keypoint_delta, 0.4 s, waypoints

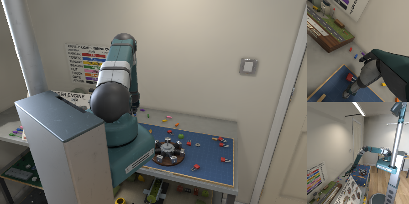R -135 726 1190, -12 99 4, 17 -2 98, 71, tips 15 -12 123, 15 105 124, 6 44 79. Base. Camera 794, 0 47 89, 100 1 0

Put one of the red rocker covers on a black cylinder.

R500505500504499518497500482t500513501i500486501m500499496 B500500500
